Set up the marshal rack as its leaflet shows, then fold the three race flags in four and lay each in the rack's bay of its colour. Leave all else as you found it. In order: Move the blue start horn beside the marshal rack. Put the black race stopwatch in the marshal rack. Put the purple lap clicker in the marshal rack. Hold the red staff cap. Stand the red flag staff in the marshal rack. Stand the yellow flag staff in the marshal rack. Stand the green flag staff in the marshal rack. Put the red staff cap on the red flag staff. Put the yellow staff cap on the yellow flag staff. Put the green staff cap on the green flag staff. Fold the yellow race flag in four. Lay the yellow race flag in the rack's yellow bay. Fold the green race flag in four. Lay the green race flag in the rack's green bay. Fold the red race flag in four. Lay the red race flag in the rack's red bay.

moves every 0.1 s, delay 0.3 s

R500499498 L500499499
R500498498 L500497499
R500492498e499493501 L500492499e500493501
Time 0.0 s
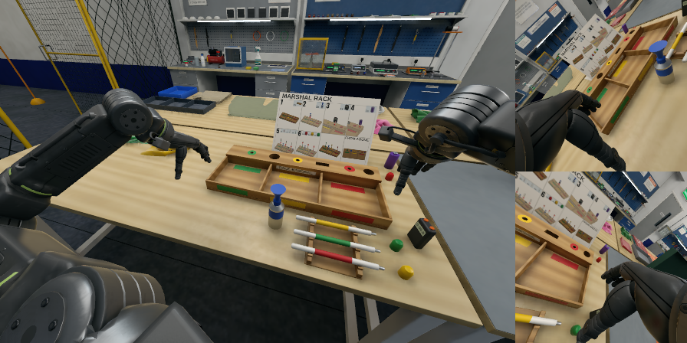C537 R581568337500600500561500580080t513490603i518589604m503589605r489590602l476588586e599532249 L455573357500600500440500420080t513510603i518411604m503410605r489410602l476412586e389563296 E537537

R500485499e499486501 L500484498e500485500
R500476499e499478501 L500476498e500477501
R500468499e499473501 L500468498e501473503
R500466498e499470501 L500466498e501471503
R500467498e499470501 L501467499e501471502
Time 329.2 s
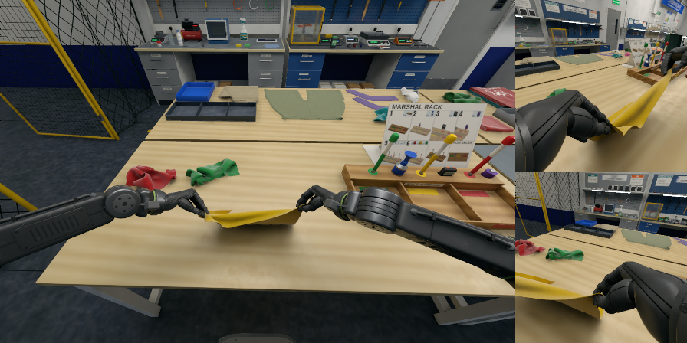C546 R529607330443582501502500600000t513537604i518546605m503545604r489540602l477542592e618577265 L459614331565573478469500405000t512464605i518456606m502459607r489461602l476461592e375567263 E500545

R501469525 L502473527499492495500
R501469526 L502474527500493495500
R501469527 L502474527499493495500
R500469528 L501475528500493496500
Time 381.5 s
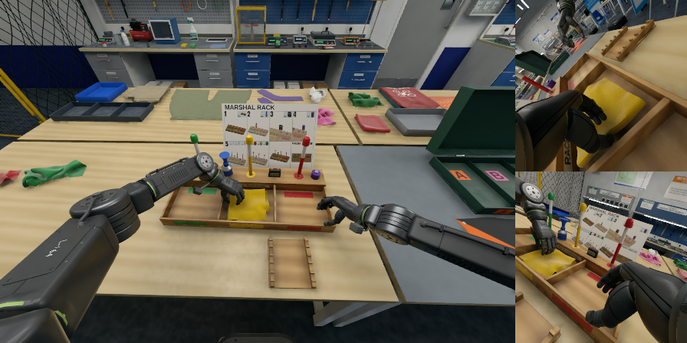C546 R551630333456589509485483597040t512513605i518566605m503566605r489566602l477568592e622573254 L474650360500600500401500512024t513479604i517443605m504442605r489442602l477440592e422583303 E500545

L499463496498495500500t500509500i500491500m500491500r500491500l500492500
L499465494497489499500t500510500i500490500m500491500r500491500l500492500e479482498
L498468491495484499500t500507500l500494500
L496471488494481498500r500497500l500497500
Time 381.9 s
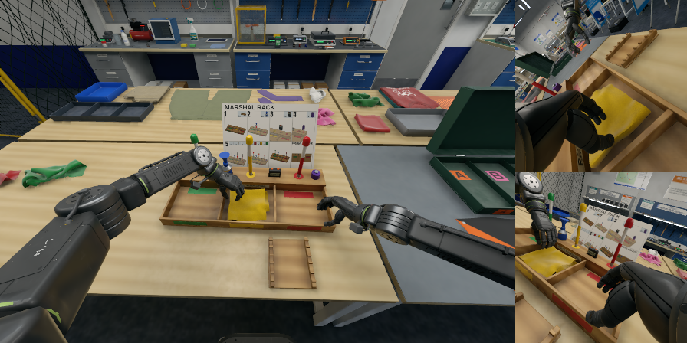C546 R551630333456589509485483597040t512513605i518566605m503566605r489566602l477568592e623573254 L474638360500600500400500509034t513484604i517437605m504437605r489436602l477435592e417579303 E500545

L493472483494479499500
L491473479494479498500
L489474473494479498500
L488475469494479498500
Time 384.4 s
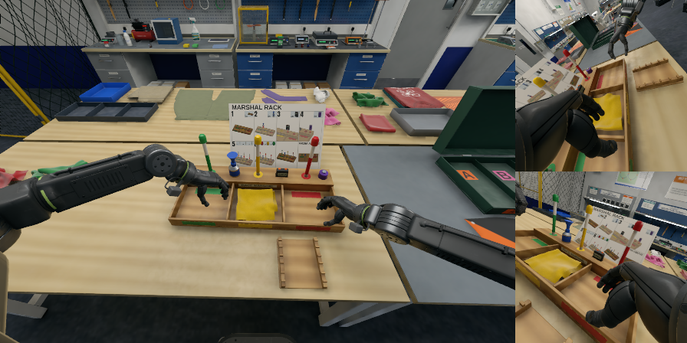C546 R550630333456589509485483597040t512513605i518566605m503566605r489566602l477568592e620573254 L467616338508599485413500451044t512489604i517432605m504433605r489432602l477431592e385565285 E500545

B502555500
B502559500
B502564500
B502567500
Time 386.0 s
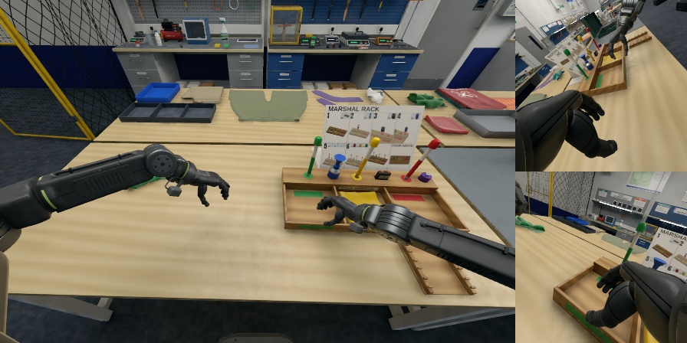C546 R551630333456589509485483597040t512513605i518566605m503566605r489566602l477568592e619573254 L467616338508599485413500451044t512489604i517432605m504433605r489432602l477431592e383565285 E500545

B502569500
B502566500
B503562501
B502558501
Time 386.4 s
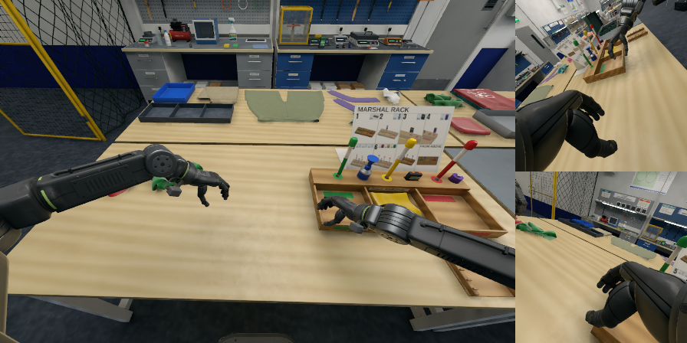C546 R551630333456589509485483597040t512513605i518566605m503566605r489566602l477568592e620573254 L467616338508599485413500451044t512489604i517432605m504433605r489432602l477431592e384565285 E500545

B502554500
B502549500
B502544500
B501539500
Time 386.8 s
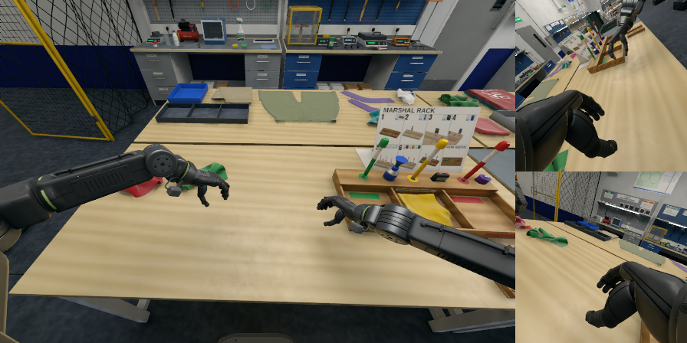C546 R551630333456589509485483597040t512513605i518566605m503566605r489566602l477568592e623573254 L467616338508598485413500451044t512489604i517432605m504433605r489432602l477431592e388565285 E500545

B501534500
B501528500
B501522500
B501516500
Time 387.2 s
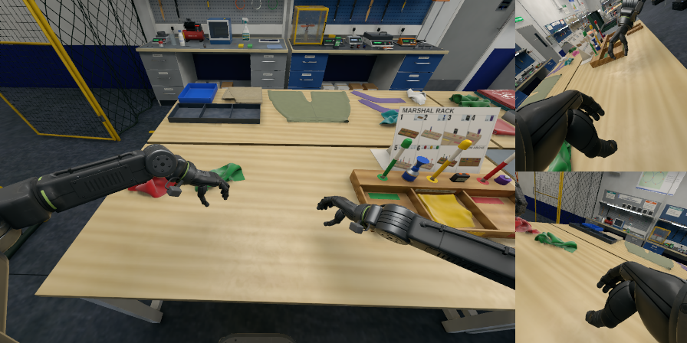C546 R551630333456589509485483597040t512513605i518566605m503566605r489566602l477568592e623573254 L467616338509599485413500451044t512489604i517432605m504433605r489432602l477431592e388565285 E500545

B500510500
hold
hold
hold
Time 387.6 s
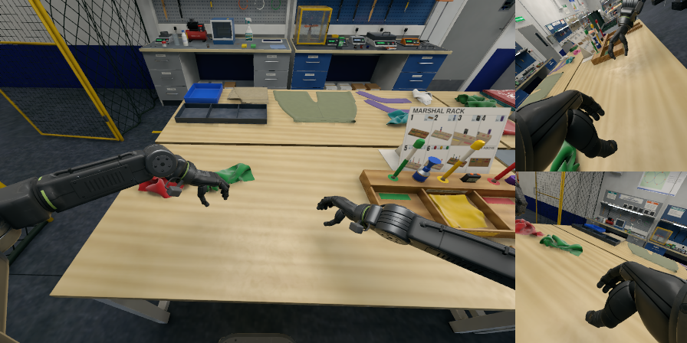C546 R551630333456589509485483597040t512513605i518566605m503566605r489566602l477568592e623573254 L467616338509599485413500451044t512489604i517432605m504433605r489432602l477431592e388565285 E500545

hold
hold
hold
hold
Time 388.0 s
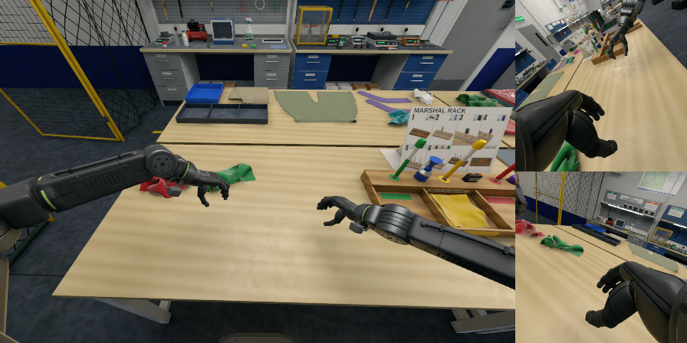C546 R551630333456589509485483597040t512513605i518566605m503566605r489566602l477568592e622573254 L467616338508599485413500451044t512489604i517432605m504433605r489432602l477431592e387565285 E500545

hold
hold
hold
hold
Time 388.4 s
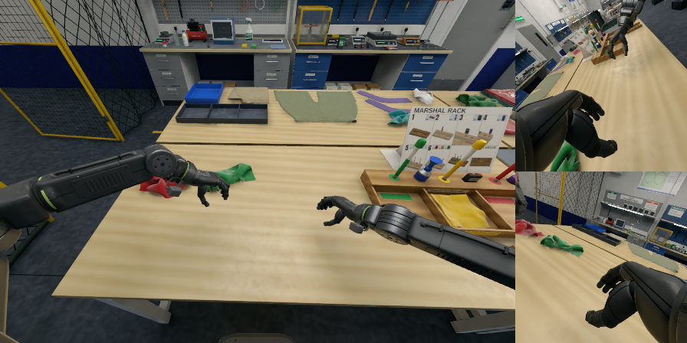C546 R551630333456589509485483597040t512513605i518566605m503566605r489566602l477568592e623573254 L467616338508599485413500451044t512489604i517432605m504433605r489432602l477431592e387565285 E500545

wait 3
B501502504
B504508517
B509516535
B513523551
B516528562
B517531567
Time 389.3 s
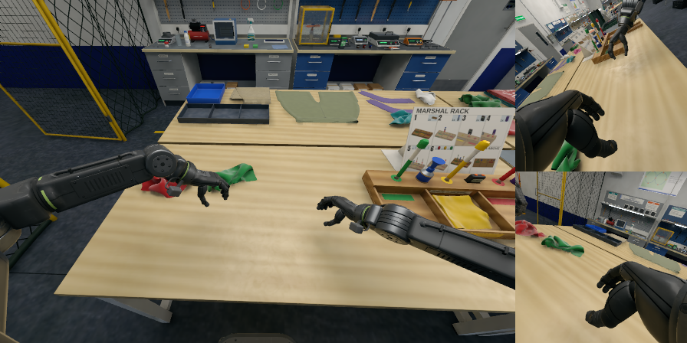C545 R550630333455589509485482597040t512513605i518566605m503566605r489566602l477568592e619573258 L466616338508599485413500451044t512489604i517432605m504433605r489432602l477431592e383565285 E500545

B516531566
B514528559
B511521546
B507513529
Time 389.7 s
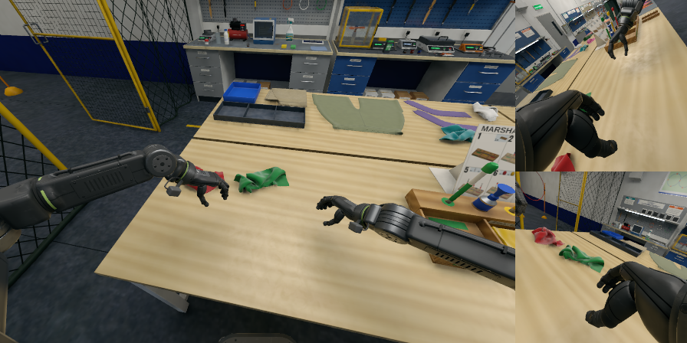C546 R551630333456589509485483597040t512513605i518566605m503566605r489566602l477568592e621573257 L467616338508598485413500451044t512489604i517432605m504433605r489432602l477431592e384565283 E500545

hold
hold
hold
hold
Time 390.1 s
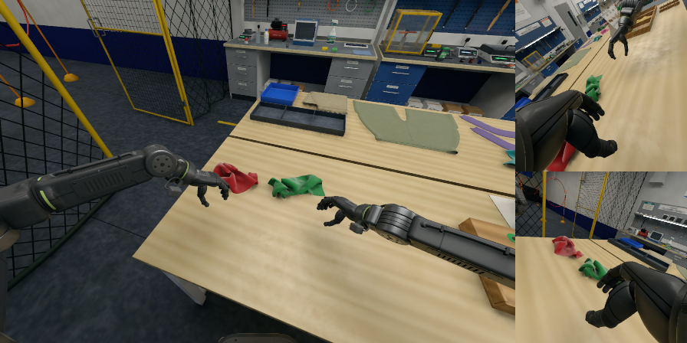C546 R551629333456590509485483597040t512513605i518566605m503566605r489566602l477568592e624573253 L467616338509598485413500451044t512489604i517432605m504433605r489432602l477431592e388565285 E500545

hold
hold
hold
hold
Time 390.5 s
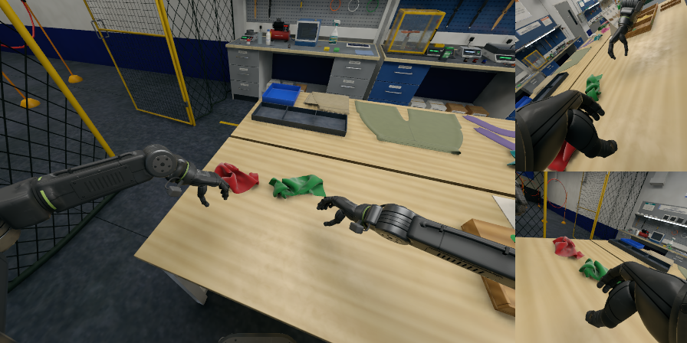C546 R550630333456589509485483597040t512513605i518566605m503566605r489566602l477568592e622573254 L467616338508599485413500451044t512489604i517432605m504433605r489432602l477431592e387565285 E500545

hold
hold
hold
R502502508501497497500t500502500i500498500m500498500r500498500
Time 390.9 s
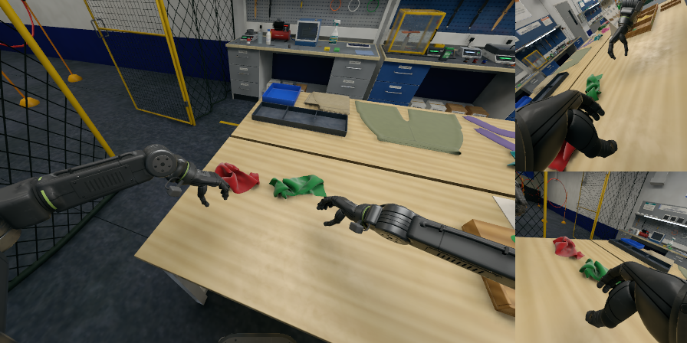C546 R551630333456589509485483597040t512513605i518566605m503566605r489566602l477568592e623573254 L467616338508599485413500451044t512489604i517432605m504433605r489432602l477431592e387565285 E500545

R505504517501494494500t500506500i500495500m500495500r500495500l500496500
R509508531501490490500r500495500
R512511542502487487500t500502500i500499500m500499500r500496500l500495500
R514513549502485485500t501506499i500497500m500498500
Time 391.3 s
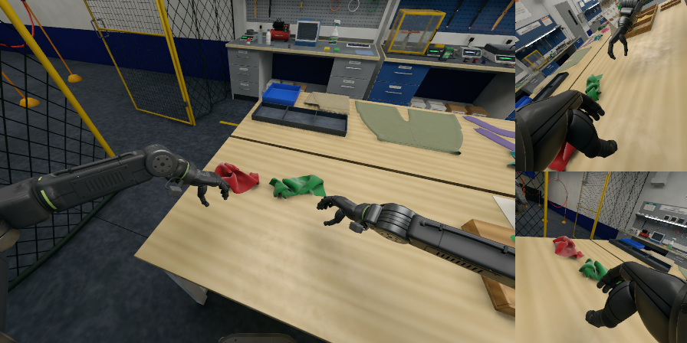C546 R551630335458590508482483597036t512515605i518564605m503564605r489564602l477567592e622574256 L467616338508599485413500451044t512489604i517432605m504433605r489432602l477431592e387565285 E500545

R515513551503484484500t500501500i500499500m500499500
R515512552503483483500t501505499i500497500m500498500
R516511552503483483500t500499500i500499500
R517511552503483483500
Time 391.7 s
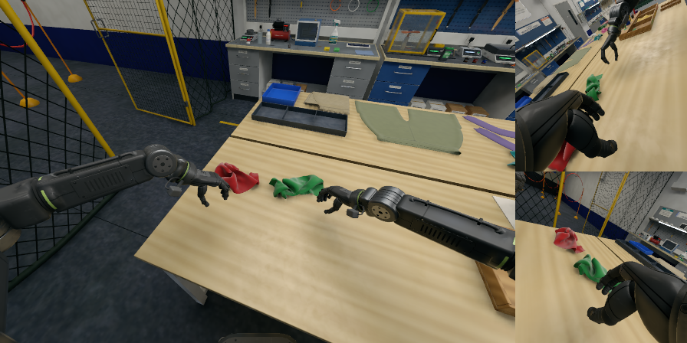C546 R556635349470595504465485593027t513520604i518560605m503561605r489560602l477562592e618575267 L467616338508599485413500451044t512489604i517432605m504433605r489432602l477431592e387565285 E500545

R516511551503484484500
R514510543503486486500
R510508533503490489500
R506505519502494493500
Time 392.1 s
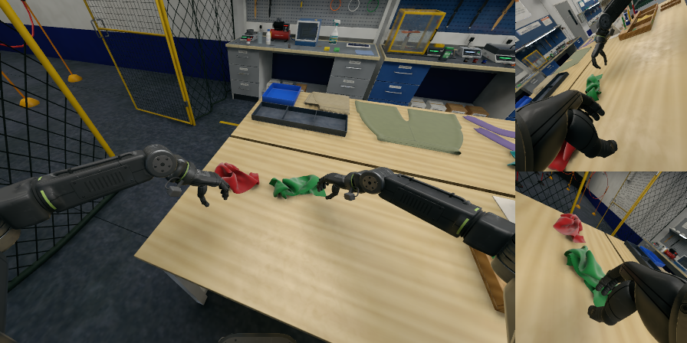C546 R562639366487599503446491584027t513520604i518559605m503560605r489560602l477562592e609578280 L467616338508599485413500451044t512489604i517432605m504433605r489432602l477431592e387565285 E500545

hold
hold
hold
hold
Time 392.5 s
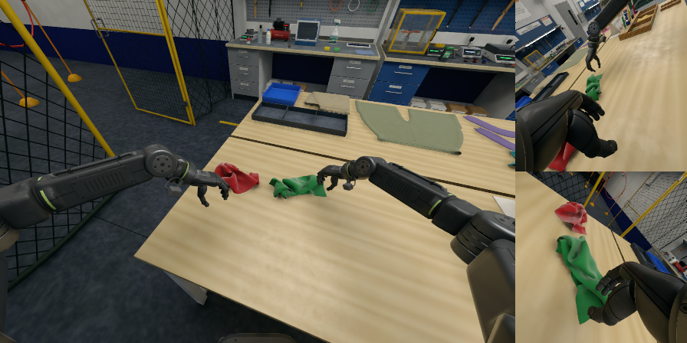C546 R565641374496600504438495578027t513520604i518559605m503560605r489560602l477562592e602580287 L467616338508599485413500451044t512489604i517432605m504433605r489432602l477431592e387565285 E500545

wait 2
R500503500
R500508502
R501514504
R501519506500500499500
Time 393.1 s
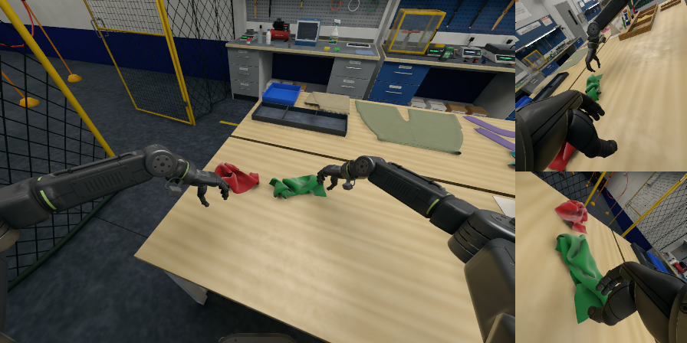C546 R565641375497600504438495578027t513520604i518559605m503560605r489560602l477562592e602580287 L467616338508599485413500451044t512489604i517432605m504433605r489432602l477431592e387565285 E500545

R502522506
R502523506
R502519505
R502514503
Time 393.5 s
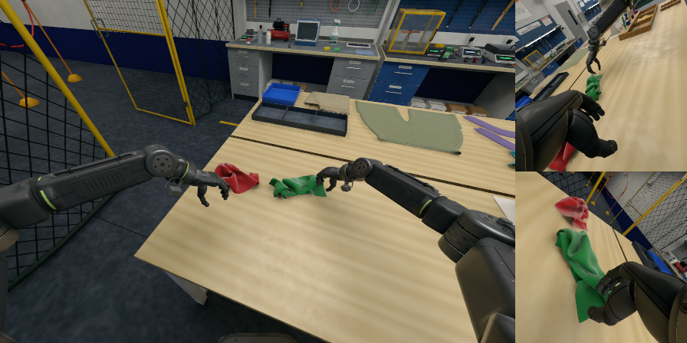C546 R565647377497600504438495578027t513520604i518559605m503560605r489560602l477562592e598583289 L467616338508599485413500451044t512489604i517432605m504433605r489432602l477431592e387565285 E500545

R501507502
hold
R500501499
hold
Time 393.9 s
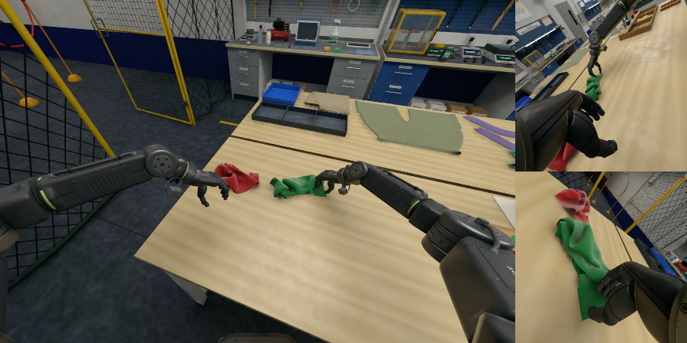C546 R566652378497600504438495578027t513520604i518559605m503560605r489560602l477562592e594586290 L467616338508599485413500451044t512489604i517432605m504433605r489432602l477431592e387565285 E500545

hold
hold
R500500498
R501502498
R501504498
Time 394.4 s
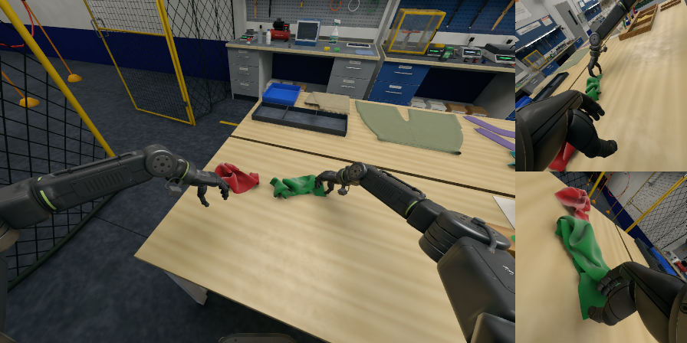C546 R566653378497600504438495578027t513520604i518559605m503560605r489560602l477562592e594586291 L467616338508599485413500451044t512489604i517432605m504433605r489432602l477431592e387565285 E500545

R501505497
R501506497
R501506497
R500505498
R499499499t500499501
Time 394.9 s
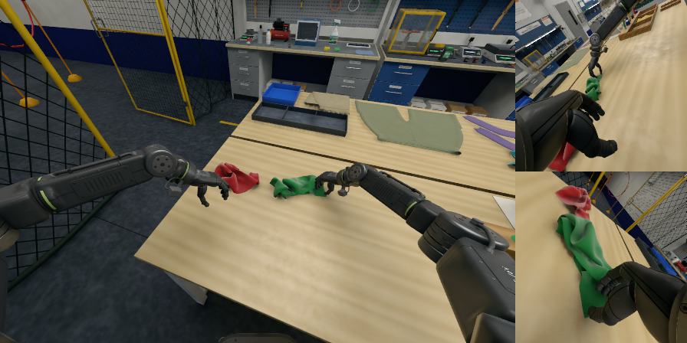C546 R566654378497600504438495578027t513520604i518559605m503560605r489560602l477562592e593587290 L467616338508599485413500451044t512489604i517432605m504433605r489432602l477431592e387565285 E500545

Rt500498501
hold
Rt501498501
hold
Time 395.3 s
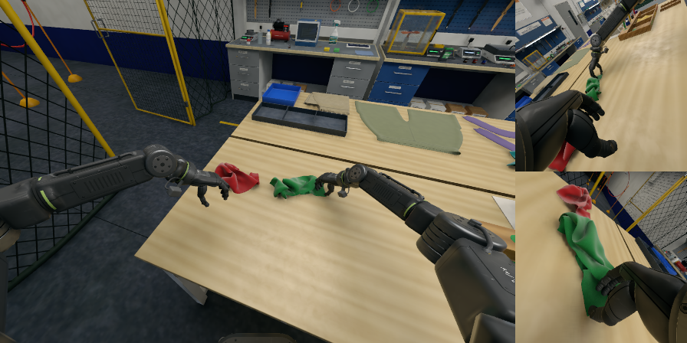C545 R567655378498600504438495578026t512520604i518559605m503560605r489560602l477562592e593587291 L467616338508599485413500451044t512489604i517432605m504433605r489432602l477431592e387565285 E500545

hold
Rt500498500
R500501499
hold
hold
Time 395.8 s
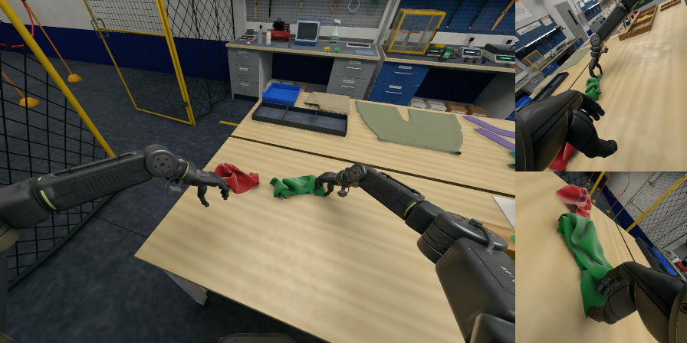C546 R566655378497600504438495578027t513519605i518559605m503560605r489560602l477562592e593587291 L467616338508599485413500451044t512489604i517432605m504433605r489432602l477431592e387565285 E500545

Rt500502500i500499500r500496500l500496500
Rt501508498i500497499m500498499r500494500l500494500
R500502499t501513497i500494499m500497499
Rt501513497i500494499m500496499
R500500499t500508498r500498500l500498500
Rt500501500r500498500l500498500
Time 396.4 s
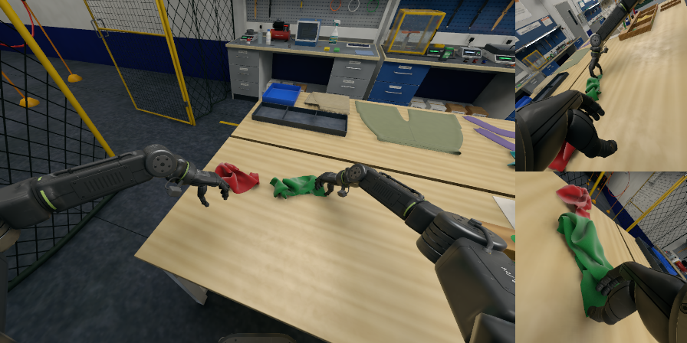C546 R566655378498600504438495578022t513523604i518557605m503559605r489556602l477558592e593587291 L467616338508599485413500451044t512489604i517432605m504433605r489432602l477431592e387565285 E500545

R500500498t500497501r500497500l500497500
Rt500495502i500501501m500500501
R500502499t499495502i500502501
Rr500499500l500499500
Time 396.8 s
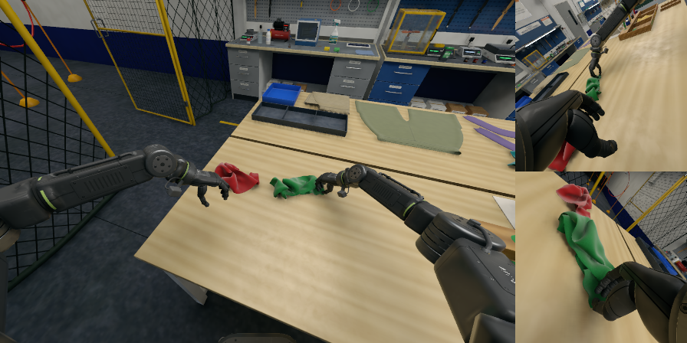C546 R566655378497600504438495578010t513531602i518552604m503555604r489552602l477554592e593588290 L467616338508599485413500451044t512489604i517432605m504433605r489432602l477431592e387565285 E500545

Rm500499500r500499500l500498500
hold
R500502499t499495501
Rr500502500l500502500
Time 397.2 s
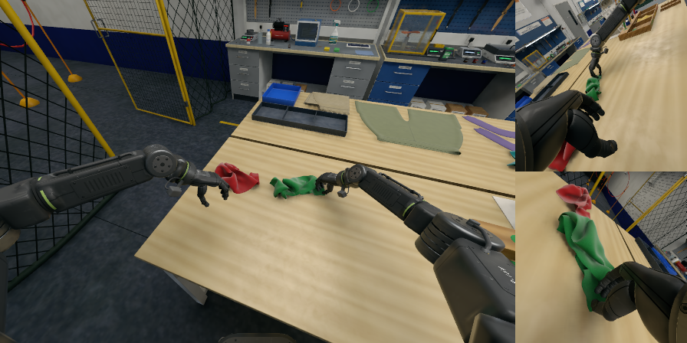C546 R567655378497600504438495578011t513530603i518553605m503555605r489551602l477552592e593588291 L467616338508599485413500451044t512489604i517432605m504433605r489432602l477431592e387565285 E500545

Rt499494501r500503500l500504500
R500502498t499494502r500504500l500505500
Rt499495501m500501500r500501500l500501500
Rt500502500i500497500m500499500r500497500l500497500
Rt501509497i500494498m500497499
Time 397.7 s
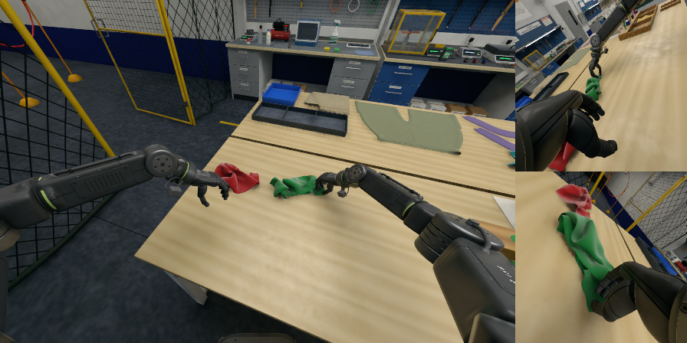C546 R566655378497600504438495578012t513529603i518553605m503555605r489553602l476555592e592588291 L467616338508599485413500451044t512489604i517432605m504433605r489432602l477431592e387565285 E500545

Rt501512496i500492498m500496499
R500501498t501511497i500493498m500496499r500498500l500498500
Rr500498500
R500501498i499496499m500498500r500498500l500498500
